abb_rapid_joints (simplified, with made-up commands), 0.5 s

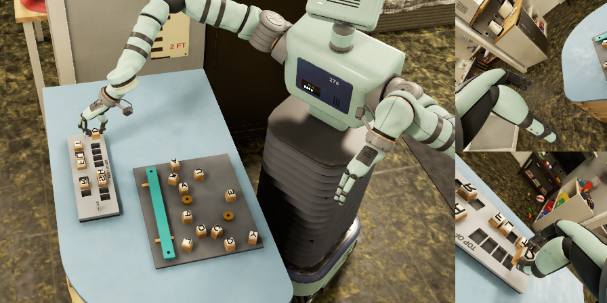R joints 111 81 -124 88 -123 51 -113, 597 -472 83, -1 0 -100, 81 -58 -1, 21, tips 12 22 104, 17 55 106, 3 56 105. L joints 88 89 -37 116 124 -112 87, 484 283 336, 0 0 -100, -100 0 0, 81, tips 13 10 103, 18 -89 104, 3 -90 105. Torso joints 185. Base. Camera 1359 541 1308, -57 -39 -72, -63 77 8
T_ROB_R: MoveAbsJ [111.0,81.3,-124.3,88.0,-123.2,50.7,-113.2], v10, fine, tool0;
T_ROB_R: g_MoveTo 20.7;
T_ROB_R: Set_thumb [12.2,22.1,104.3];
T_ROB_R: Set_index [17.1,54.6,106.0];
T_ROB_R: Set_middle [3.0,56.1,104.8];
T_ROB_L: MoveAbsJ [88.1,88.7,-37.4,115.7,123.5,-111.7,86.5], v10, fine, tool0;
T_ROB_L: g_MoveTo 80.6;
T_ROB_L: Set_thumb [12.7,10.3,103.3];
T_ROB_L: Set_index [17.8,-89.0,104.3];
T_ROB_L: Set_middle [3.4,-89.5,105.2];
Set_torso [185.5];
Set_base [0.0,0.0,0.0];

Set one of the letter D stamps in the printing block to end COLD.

T_ROB_R: MoveAbsJ [107.0,80.4,-123.6,86.4,-124.1,46.2,-111.1], v50, fine, tool0;
T_ROB_R: g_MoveTo 6.2;
T_ROB_R: Set_thumb [14.7,43.0,97.5];
T_ROB_R: Set_index [16.7,38.6,100.6];
T_ROB_R: Set_middle [3.3,50.9,103.2];
T_ROB_L: MoveAbsJ [88.1,88.7,-37.4,115.7,123.5,-111.8,86.6], v10, fine, tool0;
